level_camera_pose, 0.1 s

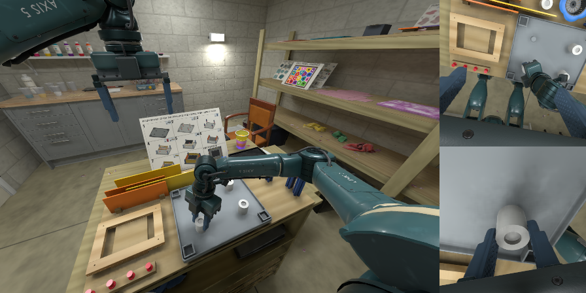R -64 478 275, -12 98 -17, 81 0 -59, 37. L -181 120 338, 0 100 0, 92 0 39, 110. Base. Head -23 33. Camera 536, 0 54 84, 100 0 0
R484619319488598483581500441037 L455530335500600500592500539110 B500500500 E500500

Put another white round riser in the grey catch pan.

R484619319488598483581500441024
